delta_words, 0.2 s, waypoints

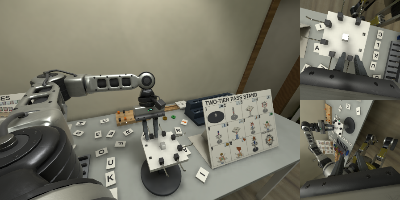R 268 145 5, -59 71 39, 59 71 -39, 36. L 5 342 337, 10 94 -33, -96 0 -29, 26. Base. Head 48 29. Camera 1277, 0 49 87, 100 0 0

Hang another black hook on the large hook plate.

R tipaway 0 L up 9 away 1 tipaway 0 B500500500
